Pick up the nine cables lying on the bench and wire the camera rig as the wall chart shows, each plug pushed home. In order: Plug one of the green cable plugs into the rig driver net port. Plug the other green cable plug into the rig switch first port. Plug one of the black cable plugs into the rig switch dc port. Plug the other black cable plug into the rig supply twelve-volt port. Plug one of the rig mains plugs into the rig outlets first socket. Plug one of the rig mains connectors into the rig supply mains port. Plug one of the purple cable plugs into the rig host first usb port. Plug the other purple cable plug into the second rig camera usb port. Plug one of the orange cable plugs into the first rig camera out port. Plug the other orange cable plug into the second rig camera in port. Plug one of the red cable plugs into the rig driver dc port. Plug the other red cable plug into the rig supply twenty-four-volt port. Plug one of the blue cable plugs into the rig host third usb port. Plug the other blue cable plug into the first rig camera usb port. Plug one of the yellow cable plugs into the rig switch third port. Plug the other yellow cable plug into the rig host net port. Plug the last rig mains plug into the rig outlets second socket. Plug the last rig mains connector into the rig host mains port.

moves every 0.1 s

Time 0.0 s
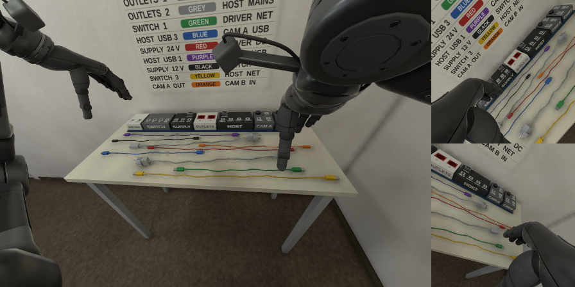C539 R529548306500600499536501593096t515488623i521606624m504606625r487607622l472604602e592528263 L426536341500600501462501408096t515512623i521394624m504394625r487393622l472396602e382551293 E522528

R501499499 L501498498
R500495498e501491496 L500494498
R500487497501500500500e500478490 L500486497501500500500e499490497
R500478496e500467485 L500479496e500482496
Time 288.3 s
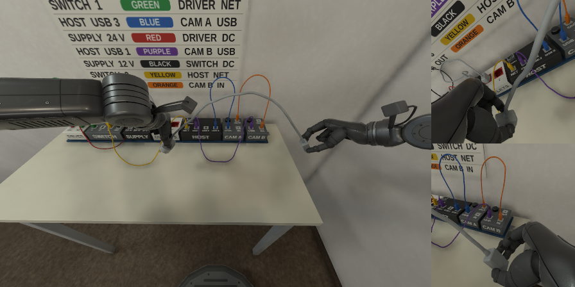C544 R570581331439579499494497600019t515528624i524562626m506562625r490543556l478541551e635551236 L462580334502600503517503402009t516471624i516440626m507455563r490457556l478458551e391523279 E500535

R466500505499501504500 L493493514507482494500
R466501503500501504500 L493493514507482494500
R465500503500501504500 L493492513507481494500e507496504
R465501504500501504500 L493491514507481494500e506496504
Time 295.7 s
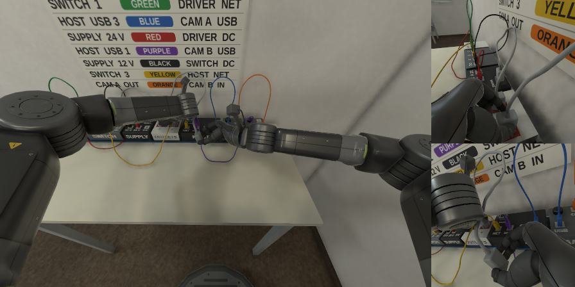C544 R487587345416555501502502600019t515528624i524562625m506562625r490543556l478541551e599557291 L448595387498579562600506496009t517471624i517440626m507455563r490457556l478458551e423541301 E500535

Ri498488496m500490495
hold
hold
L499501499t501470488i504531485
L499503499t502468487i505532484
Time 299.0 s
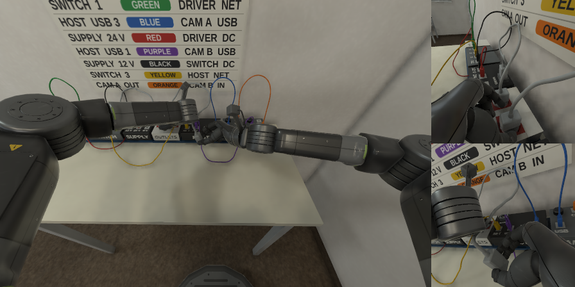C544 R487587345416554501502502600019t516527624i523562625m507561624r490543556l478541551e599557291 L449597385498577563600506496027t515482624i515424625m507456573r490459564l478460557e421541301 E500535

Rt506521493i499491497m498492496 L501473489t500499500r500500502e495482495
Rt503517495i499492498m499494498 L500464487i500501500
Rt501517495i499491498 L500458485
L499457484500502500500l501501501
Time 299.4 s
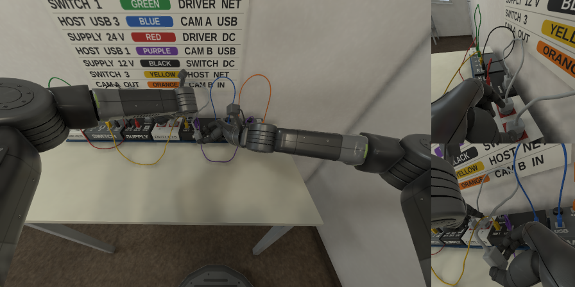C544 R487587345416555501502502600019t519528624i524564626m506561624r490543556l478541551e599557291 L449585380498577563600506496026t515482624i515425625m507456574r490459565l478460559e418533298 E500535

Rt499516495i498490497 L497463483500505500500
L496477480500511500500e474484485
L496488476500516500500e468489481
L496495473500520500500e462494478
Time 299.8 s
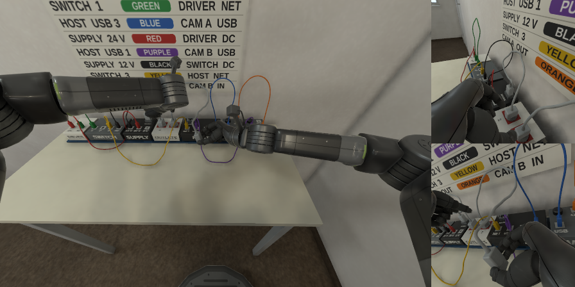C544 R487587345416554501502502600019t518528624i523563626m507561625r490543556l478541551e599557291 L448575373506577563598506483026t515482624i515425625m507456574r490459566l479461560e409527292 E500535

L497499472499521500500e461500477
L498495473500521500500e463499475
Rt499516495 L499497473500521500500e464502474
L498498473500521500500e467503473
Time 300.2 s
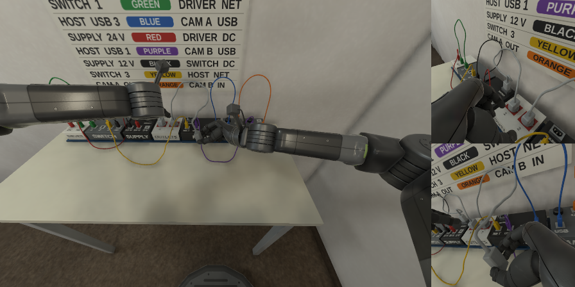C544 R487587345416555501502502600019t518528624i523563626m507561625r490543556l478541551e599557291 L448574363523577559590507457026t515482624i515425625m507456574r490459566l479461560e394526283 E500535

L498498473500521500500
L499498472499521500500
L499497473500520500500
L499497473500520500500
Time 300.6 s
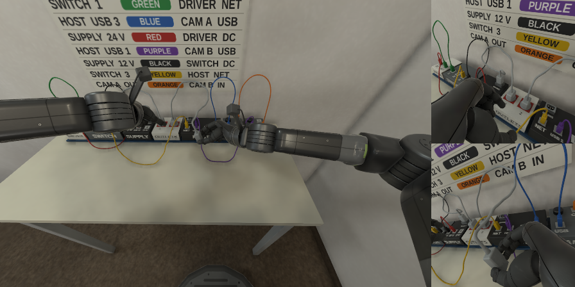C544 R487587345416555501502502600019t517528624i523563626m507561625r490543556l478541551e599557292 L449573352538578550575506434026t515482624i515425625m507456574r490459566l479461560e382529271 E500535

Rt499516496i500491498m499493497 L499498474500521499500
L502498479500521498500
L506498486500520496500
L513499493500520494500e491508486
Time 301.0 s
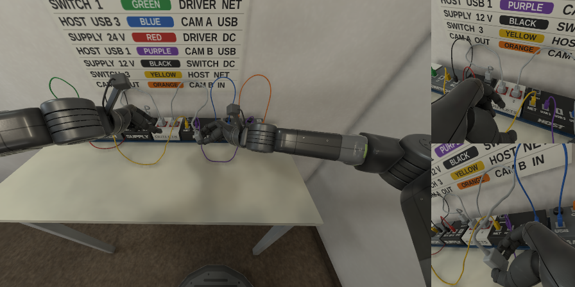C544 R487587345416555501502502600019t515527624i524562626m506561625r490543556l478541551e599557292 L450572344552576538554505416026t515482624i515425625m507456574r490459566l479461560e373535260 E500535

L517500499501519493500
L520500503501519492500
L520501503501519491500
L520500503501519491500
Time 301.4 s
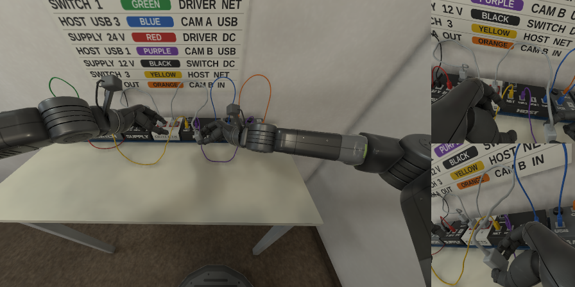C544 R487587345416555501502502600019t515527624i524562626m506561625r490543556l478541551e599557292 L458573344568570523531502405026t515482624i515425625m507456574r490459566l479461560e371537259 E500535

L520501502501519491500
L520502503501518491500
L520504504501517492500e508501513
L523508504501512494500e510499518
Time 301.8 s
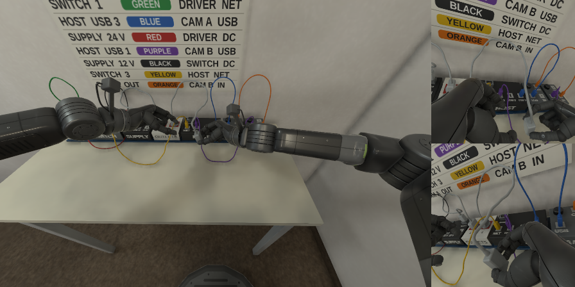C544 R487587345416555501502502600019t515527624i524562626m506561625r490543556l478541551e599557292 L466574344579561506507500400026t515482624i515425625m507456574r490459566l479461560e373539262 E500535

L526512503501508497500e513498521
L524513500
L518510499500501499500
L510504498
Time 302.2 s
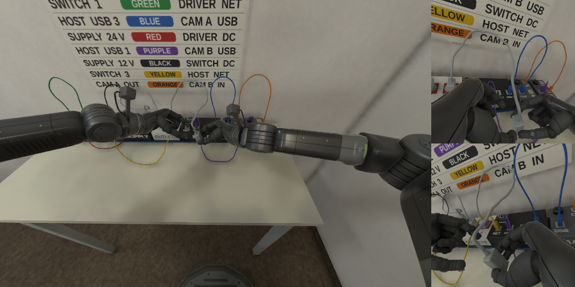C544 R487587345416555501502502600019t515527624i524562626m506561625r490543556l478541551e599557291 L474578345581559500500501400026t515482624i515425625m507456574r490459566l479461560e377538268 E500535

L504502498500500500500
L501499499
hold
hold
hold
